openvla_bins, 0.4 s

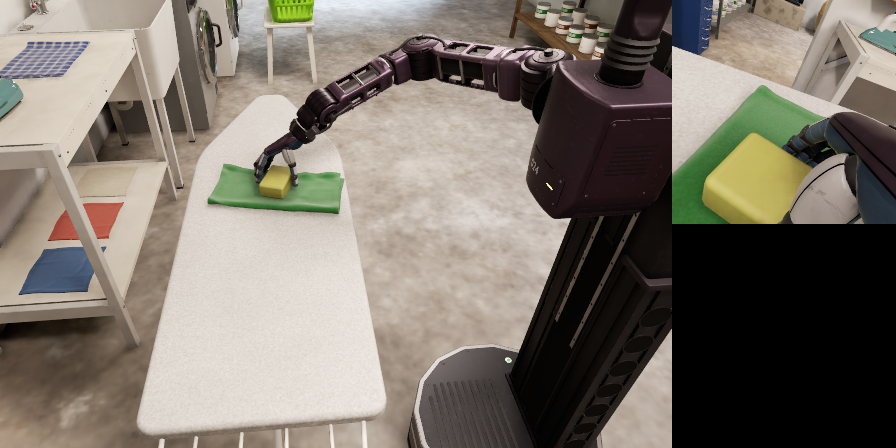R -139 -103 1146, -7 94 35, -99 -11 10, 74, tips 12 -4 105, 17 83 106, 3 82 105, -10 82 103, -22 80 90. Camera 1564, 0 -77 -64

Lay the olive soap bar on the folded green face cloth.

129 115 118 128 128 128 235 128 128 128 128 128 128 128 128 128 128 128 128 128 128 128
